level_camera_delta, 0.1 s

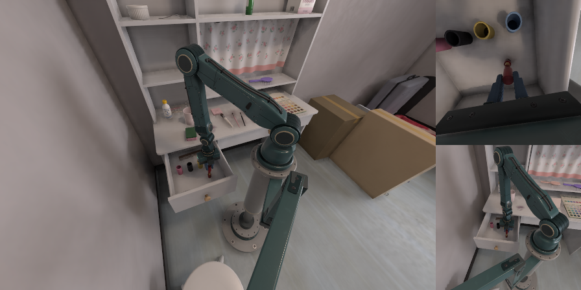R -47 668 475, 0 100 0, 93 0 36, 21. Camera 774, 0 72 70, 100 0 0

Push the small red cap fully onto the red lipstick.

R499514501500500500479
